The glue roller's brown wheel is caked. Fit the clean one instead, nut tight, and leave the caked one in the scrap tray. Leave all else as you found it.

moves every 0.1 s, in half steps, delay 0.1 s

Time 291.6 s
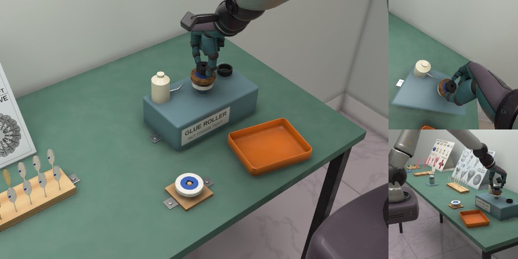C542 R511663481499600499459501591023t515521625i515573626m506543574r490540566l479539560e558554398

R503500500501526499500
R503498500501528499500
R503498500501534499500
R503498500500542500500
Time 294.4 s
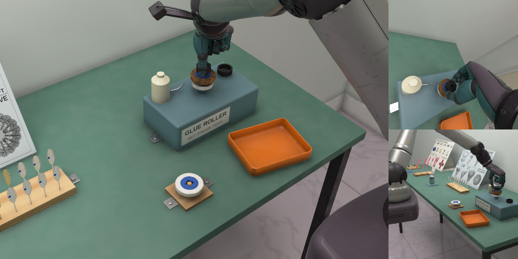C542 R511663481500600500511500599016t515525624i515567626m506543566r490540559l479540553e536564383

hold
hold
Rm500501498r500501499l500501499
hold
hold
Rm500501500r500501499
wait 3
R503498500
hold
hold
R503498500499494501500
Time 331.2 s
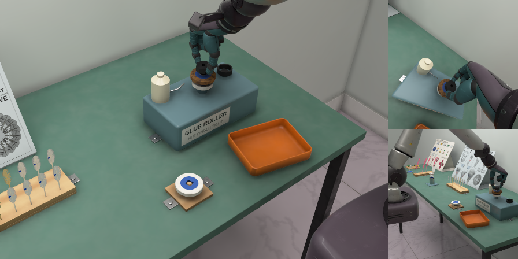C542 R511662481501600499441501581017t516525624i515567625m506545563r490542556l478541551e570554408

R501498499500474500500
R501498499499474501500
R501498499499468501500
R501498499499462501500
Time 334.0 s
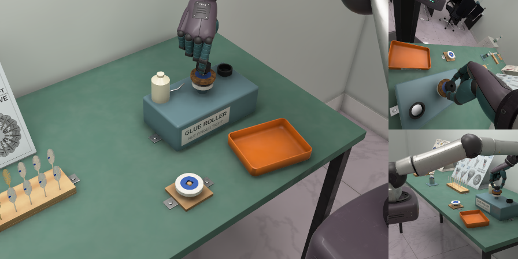C542 R511662481500600500487500401017t515524624i515567625m506545563r490543556l478541551e575600450

hold
hold
hold
hold
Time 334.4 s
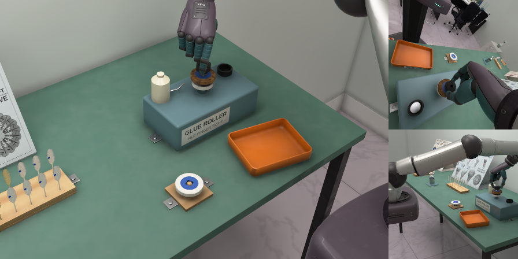C542 R511662481500600500489500401017t515524624i515567625m506545563r490543556l478541551e574600450

R503498500
R503496500
hold
R503494500
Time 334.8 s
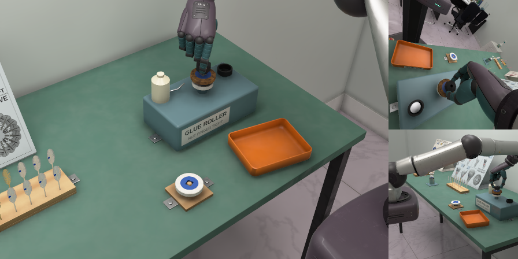C542 R511662481500600500489500401017t515524624i515567625m506545563r490543556l478541551e574600450

hold
R501494499
hold
hold
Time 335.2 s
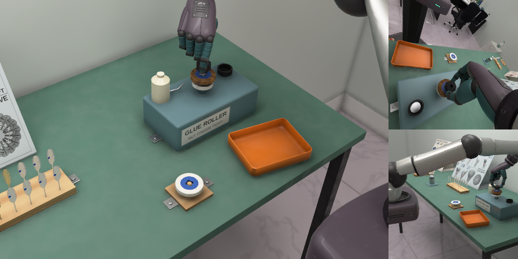C542 R511661482500600500489500401017t515524624i515567625m506545563r490543556l478541551e574600450

R501496499
hold
R501496499
hold
hold
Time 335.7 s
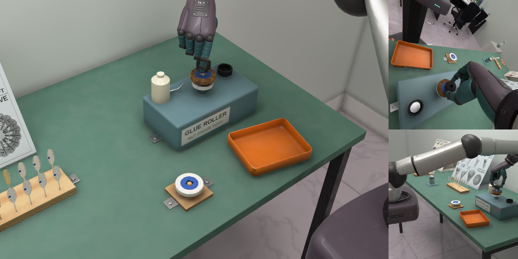C542 R511661482500600500489500401017t515524624i515567625m506545563r490543556l478541551e574600450

hold
hold
hold
R503492497t502517496i503482495
R503484497t503529490i505470488m500500501r500500501l500500501
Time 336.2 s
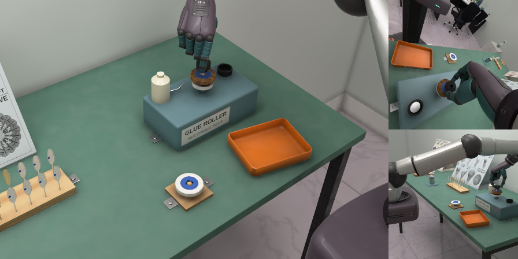C542 R511661482500600500489500401016t515524624i515567625m506545563r490543556l478541551e574600450

R504478498t505540483i508461481
R503476500t505541482i505461480
R503476500r499500499l500500499
R501478499t509540482i506461480m500500499
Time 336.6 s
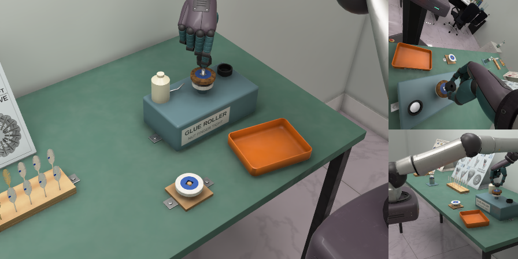C542 R511657482500600500489500401015t512526624i516566625m506545564r490543557l478541552e574598449

hold
R501492499
hold
hold
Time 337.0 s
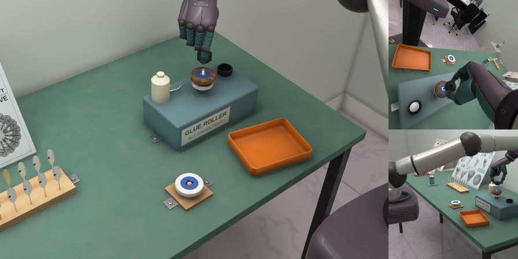C542 R511655482500600500489500401015t516525624i515566625m506545563r489543556l478541551e574598449

hold
R501494496500506500500t504534486i506467485
R501490493500514500500t503529489i505471488
R499484492500520500500t502526491i504474490
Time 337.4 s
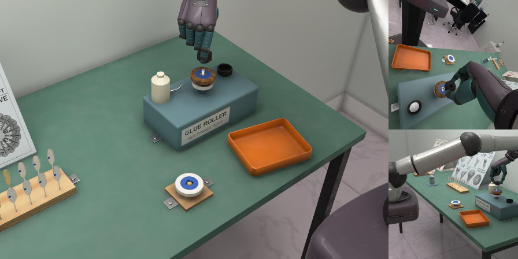C542 R511655481500600500486500401015t516525624i517566626m506545563r489543556l478541551e575597449

R499482492500522500500t502523493i502476492
R498480490500524500500t503522493i500478492
R496480489500526500500t503521494i504480493
R496478486499528501500t502520495i503480494
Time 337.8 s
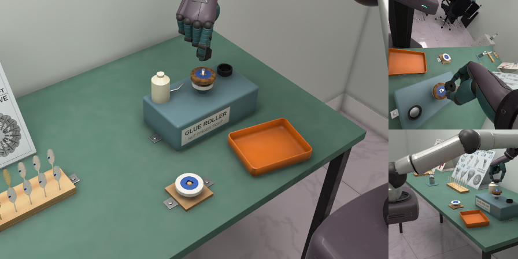C542 R510652480501600500472500404016t517525624i515567625m506545563r489543556l478541551e579593448

R496480486499530501500t501519495i503481494
R494482486501530501500t501519495
R492484485501532501500t501518495i503482494
R491488484500534500500
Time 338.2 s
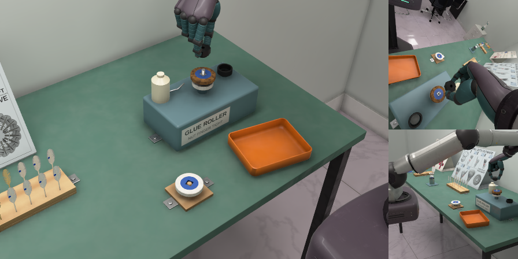C542 R509649478500600500455500411016t517524624i515566625m506545563r489543556l478541551e584588447

R492490482499536501500
R490494481500536500500
R489496479500536500500
R486498477500538500500
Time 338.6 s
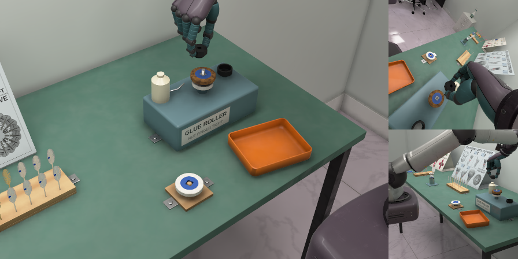C542 R507648474500600500437500422016t517524624i515566625m506545563r489543556l478541551e589583444

R483498477500540503500t500517496i503483495
R483498474500540503500
R480500471500540500500
R478502467500540500500
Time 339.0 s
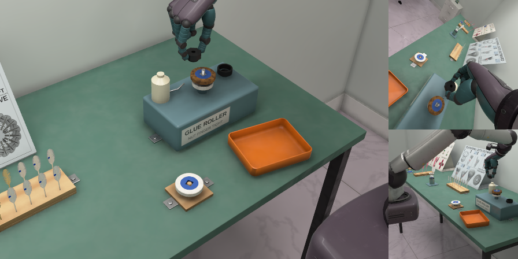C542 R504648470500600500420500440017t516524624i516566625m506545563r489543556l478541551e593576440

R475502467500542500500
R477502466501542501500
R475504465501542501500
R474506463501542501500
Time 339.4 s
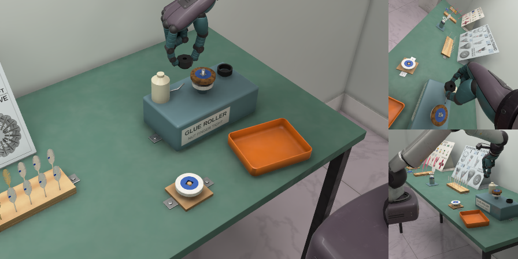C542 R499649465500600500408500462017t516524624i516566625m506545563r489543556l478541551e594569434

R471506463499544501500
R469506462499544501500
R469506462500544500500
R468506461501542501500t502518495i502483495
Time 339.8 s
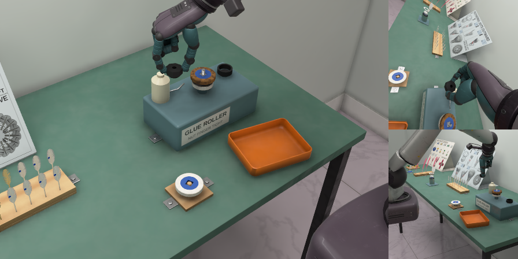C542 R494650458500600499401500487017t516524624i516566625m506545563r489543556l478541551e591562427

R469506462501542501500
R471508463500542500500
R472508465500542500500
R471510466500542500500
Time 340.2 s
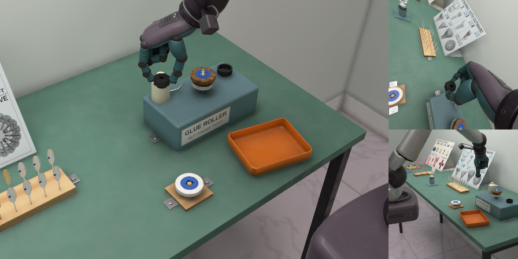C542 R488652452500600499401500513016t516524624i515566625m506545563r489543556l478541551e584556418

R473512468503542500500
R471518466501542499500
R471524466501544501500
R470534465500544500500
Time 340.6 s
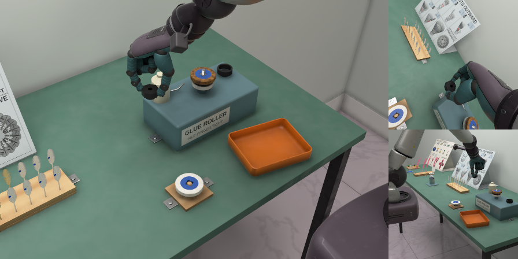C542 R482655446500600499407500538016t516524624i515567625m506545563r489543556l478541551e573552406

R470540465501544501500
R470546465500540500500
R471550469501538501500
R477552477501534501500
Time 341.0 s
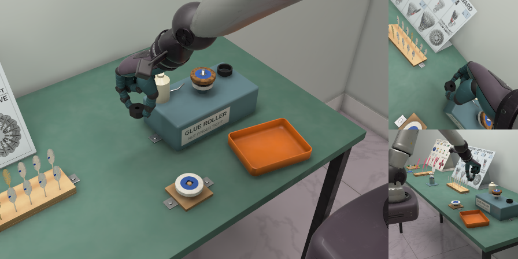C542 R477663440500600499420500560016t516524624i515567625m506545563r489543556l478541551e557553392

R483552483503530500500
R491550489501524499500
R495550493501520499500
R500552497500516500500
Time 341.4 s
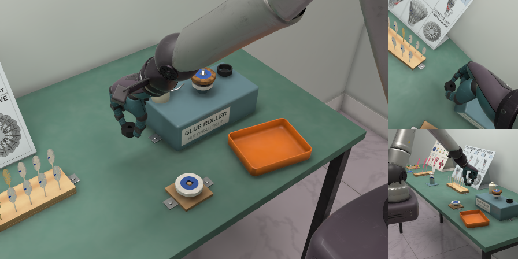C542 R474672438500600500430500572016t516524624i515567625m506545563r489543556l478541551e544558381

R503554500501514501500
R504556501501510501500
R504554501500508500500
R504552501500506500500
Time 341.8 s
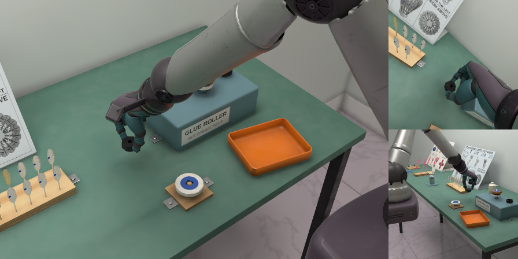C542 R474682438500600500435500576016t516524624i515567625m506545563r489543556l478541551e535564378

R500546500500506500500
R501530499
hold
R503502500
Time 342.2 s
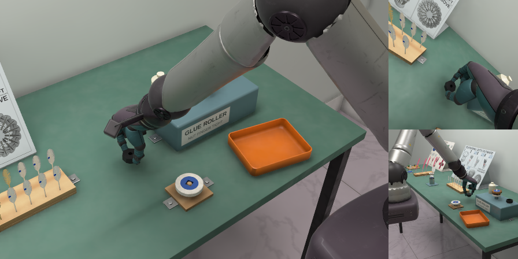C542 R474689438500600500437500578016t516524624i515567625m506545563r489543556l478541551e531568377

Rt500518496
hold
hold
R503502500
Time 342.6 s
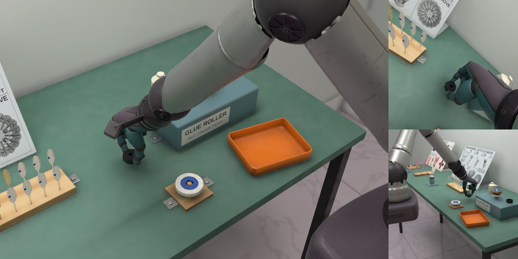C542 R474689438500600500437500578016t515524624i515566625m506545563r489543556l478541551e531569377

R503508500
R504512498
R504514498
R504514498
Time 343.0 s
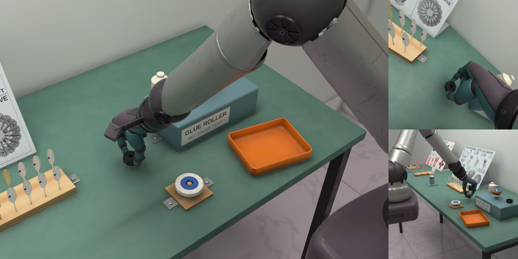C542 R474691438500600500437500578016t515524624i515566625m506545563r489543556l478541551e530570378

R503514500
R500510500
R500506500t502518495
R501504499
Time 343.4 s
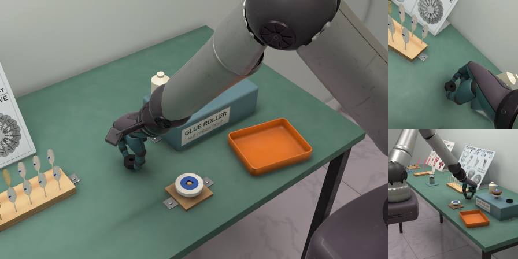C542 R474693438500600500437500578016t515524624i515566625m506545563r489543556l478541551e528571378

R503504500
R503504500
R503504500
R503504500
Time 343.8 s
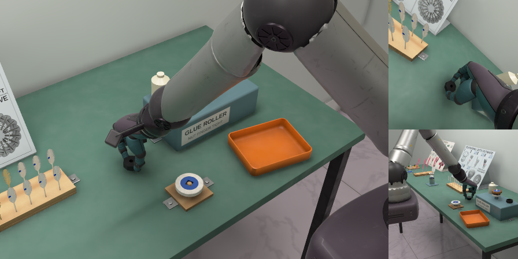C542 R474694438500600500437500578016t515525624i515567625m506545563r489543556l478541551e528572378

R503504500
R503504500
R501504499
R503498500
hold
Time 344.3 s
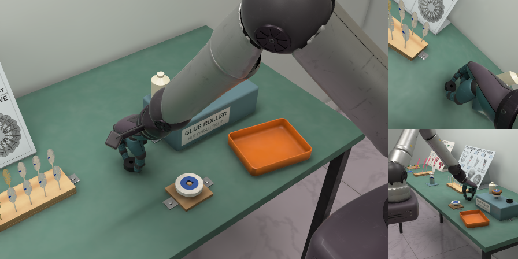C542 R474694438500600500437500578016t515525624i515567625m506545563r489543556l478541551e527572378

hold
Rt503517496
hold
hold
R501498499t501514497i501487497
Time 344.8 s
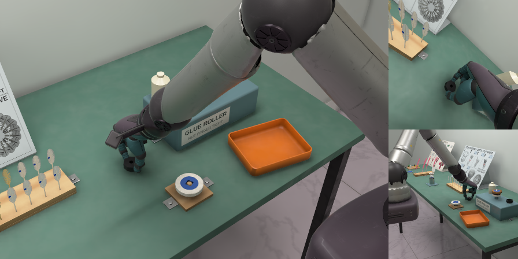C542 R474694438500600500437500578016t516524624i515567625m506545563r489543556l478541551e528572378

Rt500505499i500496499
Rt499499500i500501500
Rt500497500i501503500
Rt500495500i501504500
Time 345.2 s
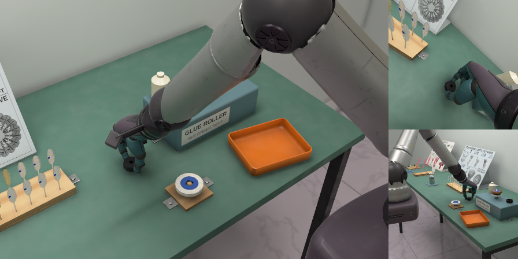C542 R474694438500600500437500578019t516523624i515569626m506545563r489543556l478541551e528572378

Rt500490500i501510500m500499505r500499502l501499504
Rt500494500i500508500m500498507r500498506l500499503
Rt499497500m500498508r500499504l501498506
Rm500500506l500499503
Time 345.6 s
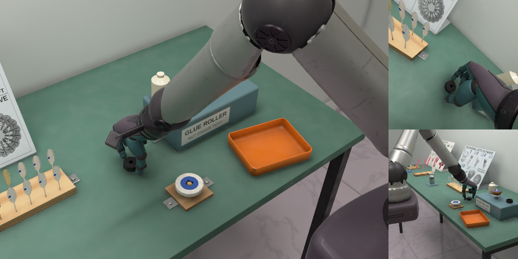C542 R474694438500600500437500578030t516515624i516578626m506543568r490541560l478540554e528572378

Rm500501504r500500502l500500503
Rm500501503l500500502
hold
Rr500500502
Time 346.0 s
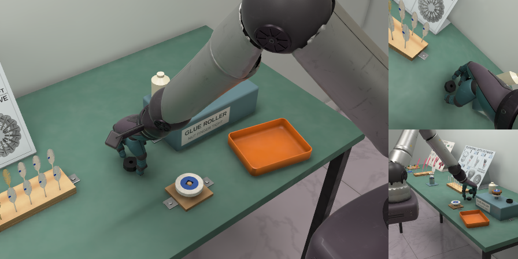C542 R474694438500600500437500578030t515515625i515578626m506543574r490541563l478539558e528572378

R501490499l501500501
R501482499r500500502l501500501
R501470499r500500502l501500501
R503466500
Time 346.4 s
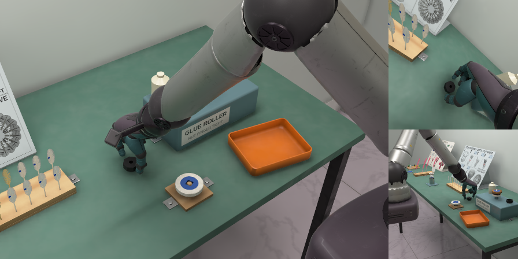C542 R474692438500600500437500578030t515515625i515578626m506543574r490541565l479539559e529571378

R503472500r500499501
hold
hold
hold
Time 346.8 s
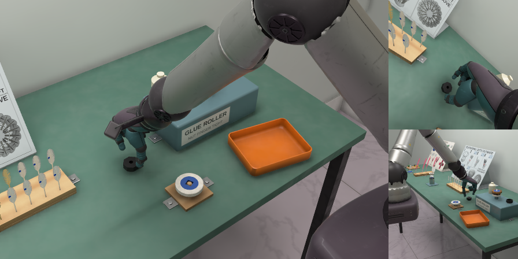C542 R474689438500600500437500578030t515515625i515578626m506543574r490540566l479539559e531569377

R503480500t500494500i500506500
R504462501t500483500i500517500
R506444502t500483500i500517500
R507438504
R507432507
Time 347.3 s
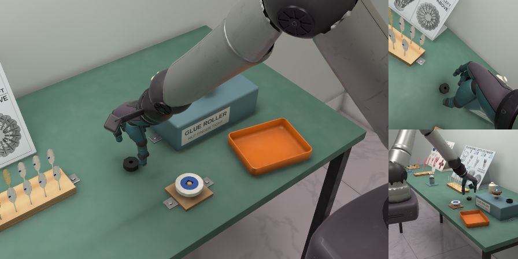C542 R474683439500600500437500578054t515500625i515594626m506543574r490540566l479539559e535564377

R510430509
R515430513
R521432519
R530434527
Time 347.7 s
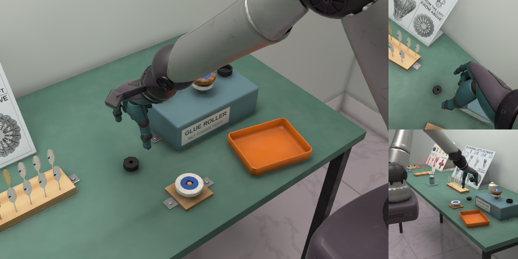C542 R476671440500600500438500578057t515497625i515596626m506543574r490540566l479539559e543558377

R539434534
R550434547
R559436555
R566444561
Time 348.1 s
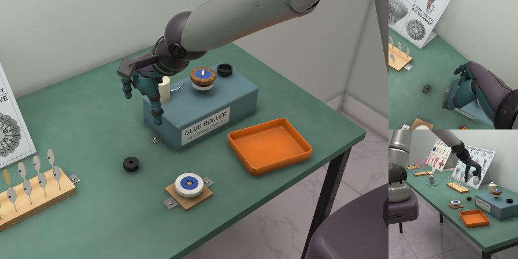C542 R483660447500600500437500578057t515497625i515596626m506543574r490540566l479539559e554552381

R568456563
R566472564
R561484564
R556494563
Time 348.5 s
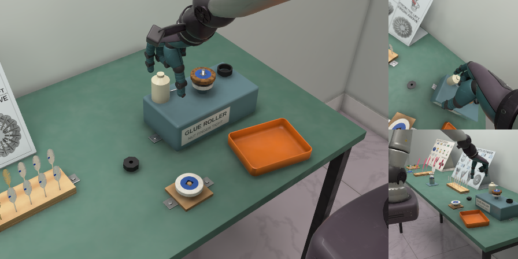C542 R494653458500600500437500578057t515497625i515596626m506543574r490540566l479539559e564549388

R552500562
R548506561
R545512561
R543516557
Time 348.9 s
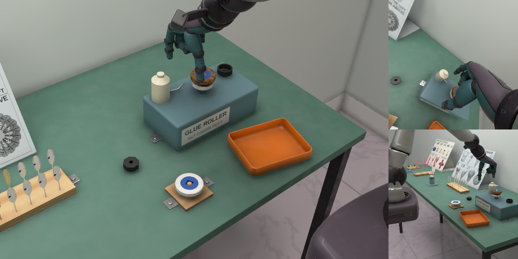C542 R502653469500600500437500578057t515497625i515596626m506543574r490540566l479539559e568549396

R540518554
R535518547
R531518541
R521512527
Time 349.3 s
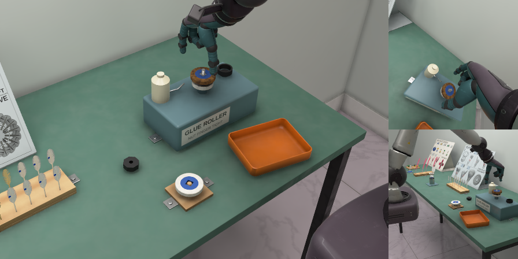C542 R509657478500600500437500578057t515497625i515596626m506543574r490540566l479539559e571551404

hold
R506500502
hold
hold
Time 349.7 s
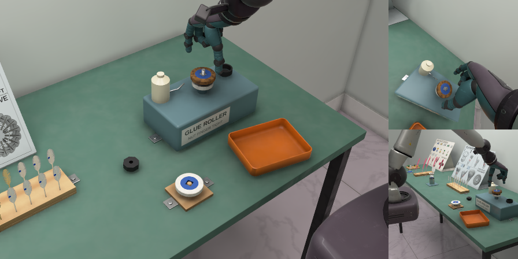C542 R511658481500600500437500578057t515497625i515596626m506543574r490540566l479539559e572552405

Rm500500501
R501498499t500498500i502503500m499501512
Rt500494500i505507500m498514535
Rt500492499i507508499m499537546
Rt500493498i506506498m501557536
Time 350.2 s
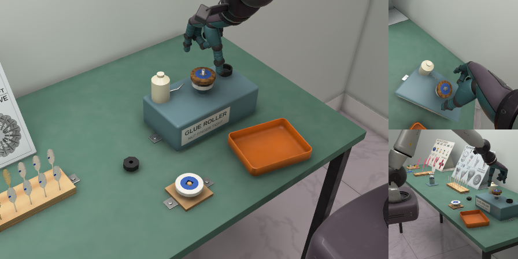C542 R511658481500600500437500578073t515492624i520603625m505556609r490540566l479539559e572552405

Rm502549516
hold
Ri501503499m500511499
hold
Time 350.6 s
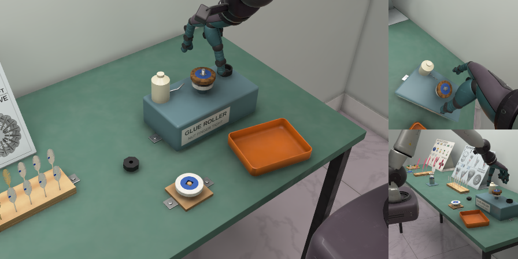C542 R511658481500600500437500578096t515488623i523602625m506605625r490540566l479539559e572552405

hold
hold
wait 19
R503506500t500511502i500488501m500487501
R501512499
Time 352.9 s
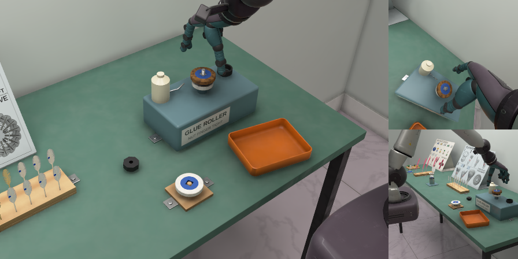C542 R511658481500600500437500578096t515490623i524602626m506604625r490540566l479539559e571552405

R501520499t500510501m500488500
R500524500t500506500i500499499m500496499
R501528501i500501500m500500499
R503528503t500510501i500496500m500496500r500500498l500500499
